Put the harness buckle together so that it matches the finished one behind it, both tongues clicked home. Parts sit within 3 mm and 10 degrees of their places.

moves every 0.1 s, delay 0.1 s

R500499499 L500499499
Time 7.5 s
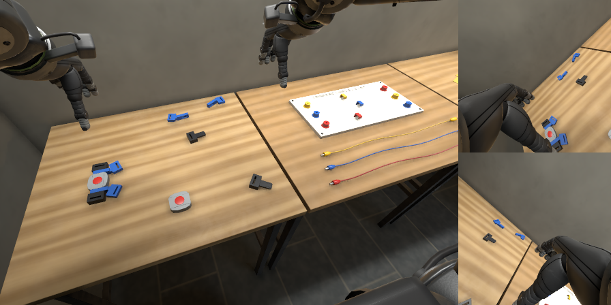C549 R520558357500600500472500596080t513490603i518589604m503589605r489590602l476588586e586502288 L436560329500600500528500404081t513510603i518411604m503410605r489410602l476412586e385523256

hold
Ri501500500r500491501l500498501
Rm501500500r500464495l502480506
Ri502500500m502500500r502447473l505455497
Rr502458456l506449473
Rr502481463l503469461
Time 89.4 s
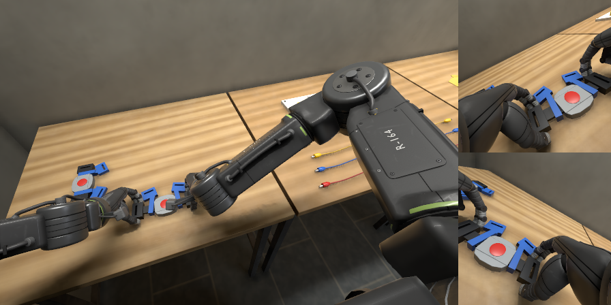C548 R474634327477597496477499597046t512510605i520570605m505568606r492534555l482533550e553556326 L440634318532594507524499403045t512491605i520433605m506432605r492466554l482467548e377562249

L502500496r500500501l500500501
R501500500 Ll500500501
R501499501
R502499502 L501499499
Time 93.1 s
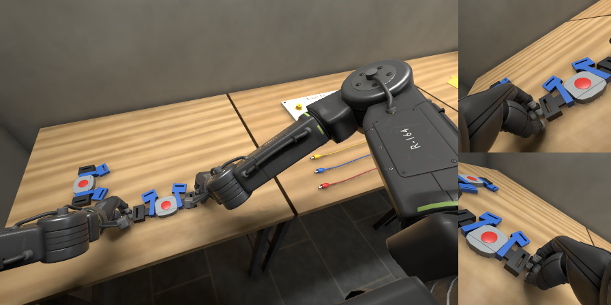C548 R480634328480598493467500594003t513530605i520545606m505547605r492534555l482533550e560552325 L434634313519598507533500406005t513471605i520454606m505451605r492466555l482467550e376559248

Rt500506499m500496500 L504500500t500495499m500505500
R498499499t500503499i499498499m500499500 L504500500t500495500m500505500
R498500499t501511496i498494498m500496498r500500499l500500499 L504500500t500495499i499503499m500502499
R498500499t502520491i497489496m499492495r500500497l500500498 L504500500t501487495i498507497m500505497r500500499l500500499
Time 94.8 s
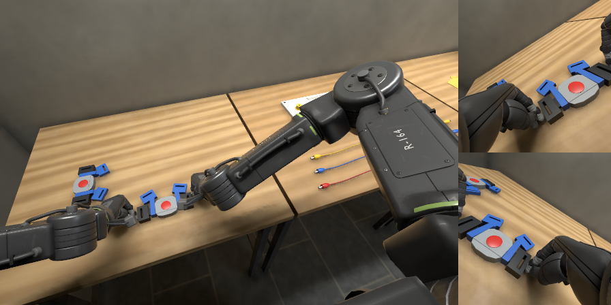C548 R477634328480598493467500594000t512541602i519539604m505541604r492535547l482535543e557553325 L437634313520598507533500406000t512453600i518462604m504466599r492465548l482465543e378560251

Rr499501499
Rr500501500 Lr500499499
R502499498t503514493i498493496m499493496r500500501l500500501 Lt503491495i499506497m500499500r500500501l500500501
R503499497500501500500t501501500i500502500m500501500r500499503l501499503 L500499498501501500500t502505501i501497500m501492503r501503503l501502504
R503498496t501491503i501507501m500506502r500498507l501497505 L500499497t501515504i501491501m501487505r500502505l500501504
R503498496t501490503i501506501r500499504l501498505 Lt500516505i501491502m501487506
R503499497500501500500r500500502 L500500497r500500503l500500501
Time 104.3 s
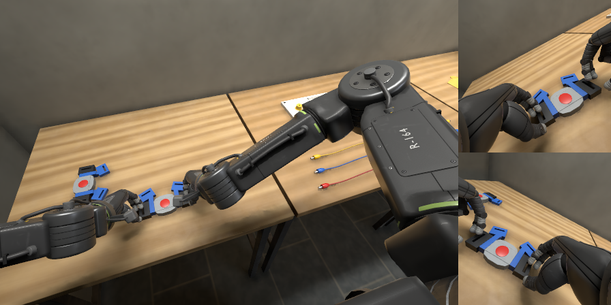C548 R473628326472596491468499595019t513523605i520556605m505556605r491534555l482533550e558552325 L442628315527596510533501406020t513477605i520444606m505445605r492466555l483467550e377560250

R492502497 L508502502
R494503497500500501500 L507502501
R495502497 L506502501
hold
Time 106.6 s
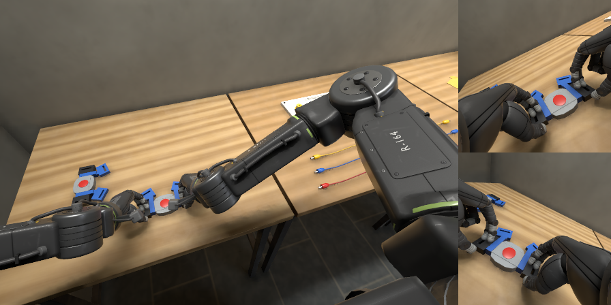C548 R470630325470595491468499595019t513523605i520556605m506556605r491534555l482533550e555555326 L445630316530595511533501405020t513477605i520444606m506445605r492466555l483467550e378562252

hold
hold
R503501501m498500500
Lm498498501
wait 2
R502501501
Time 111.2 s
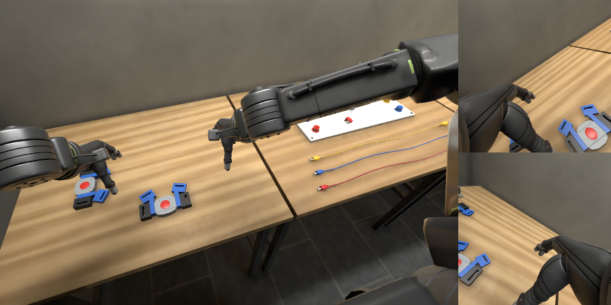C548 R495597341480598493470500596080t512489603i520590604m506590605r491534555l482533550e584531316 L436598325520598506530500405081t512511603i520411604m506410606r492466555l483467550e379542250

hold
hold
hold
hold
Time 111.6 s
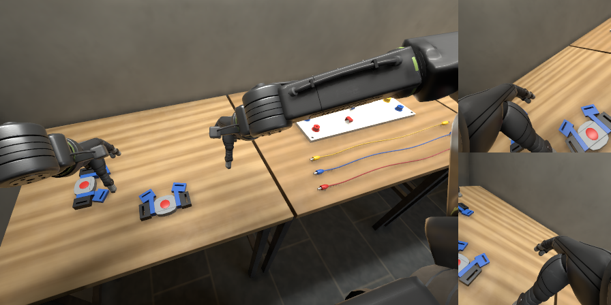C548 R496596341480598493471501596080t512489603i520590604m506590605r491534555l482533550e584530316 L436597325520598506530500405081t512511603i520411604m506410606r492466555l483467550e379541250

hold
hold
hold
hold
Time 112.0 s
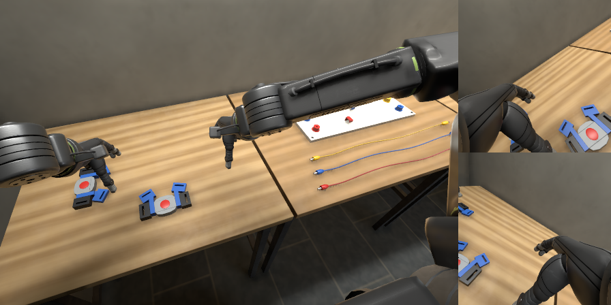C548 R496596341480598493471501596080t512489603i520590604m506590605r491534555l482533550e584530316 L436597325520598506530500405081t512511603i520411604m506410606r492466555l483467550e379541250

hold
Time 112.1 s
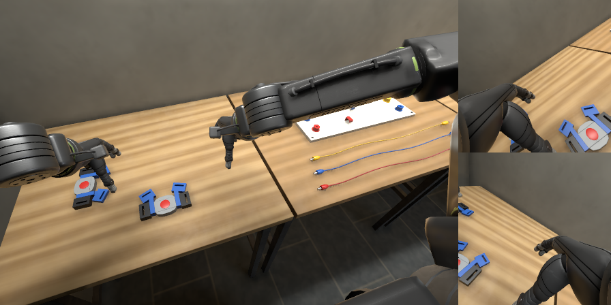C548 R496596341480598493471501596080t512489603i520590604m506590605r491534555l482533550e584530316 L436597325520598506530500405081t512511603i520411604m506410606r492466555l483467550e379541250

hold
hold
hold
hold
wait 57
done
